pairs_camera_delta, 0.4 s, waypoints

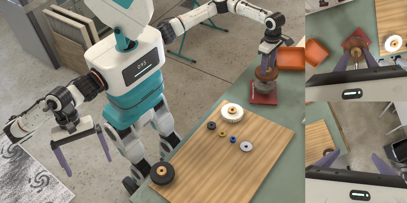R -213 213 991, 25 86 45, -94 33 -11, 128. L 546 -157 1404, 15 68 72, -72 58 -39, 55. Camera 1166, -15 -67 -72

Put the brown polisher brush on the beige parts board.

R: position x=+0 y=+0 z=+0 | L: position x=+0 y=+0 z=+0 grip=-14
